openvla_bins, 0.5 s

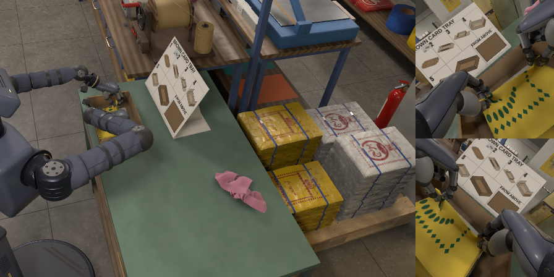R -383 -56 1916, 5 52 86, 79 -54 28, 0, tips 15 35 125, 22 50 125, 2 49 125, -10 43 56, -22 41 51. L -433 -160 2010, 16 74 66, -98 20 1, 1, tips 15 -41 123, 25 -57 126, 8 -57 126, -11 -43 56, -22 -42 51. Base. Camera 2270, 11 -69 -72

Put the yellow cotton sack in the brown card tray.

133 132 135 130 132 125 0 128 127 128 128 128 128 128 128 128 128 128 128 128 128 128 132 132 136 131 133 124 0 128 128 128 128 128 128 128 128 128 128 128 128 128 128 128 128 128 128
